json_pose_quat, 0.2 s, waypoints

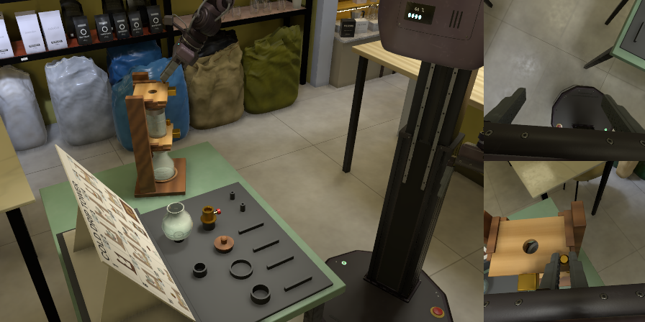R 323 -688 336, 46 -45 -77, -71 -71 0, 12. L 254 198 255, 34 -1 -94, 0 -100 1, 110. Base. Camera 1144 289 866, -64 -53 -56, -63 77 0
{"right": {"position": [0.323, -0.688, 0.336], "rotation": [0.130, 0.867, -0.361, 0.317], "gripper": 0.012}, "left": {"position": [0.254, 0.198, 0.255], "rotation": [0.003, 0.985, -0.001, 0.174], "gripper": 0.110}, "base": [0.000, 0.000, 0.000]}

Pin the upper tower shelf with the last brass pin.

{"right": {"position": [0.324, -0.689, 0.334], "gripper": 0.000}, "left": {"rotation": [0.004, 0.985, -0.001, 0.174]}}
